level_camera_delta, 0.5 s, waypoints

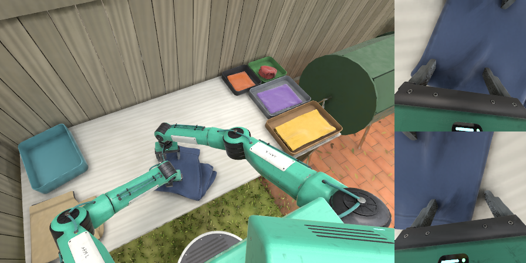R -134 1046 486, 2 98 -18, -99 0 -14, 96. L -116 1044 362, -2 99 17, 99 0 13, 96. Base. Camera 1067, 2 85 53, 100 -2 0

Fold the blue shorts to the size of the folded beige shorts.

R481501470501463501499 L520502482500462500501 B499500500
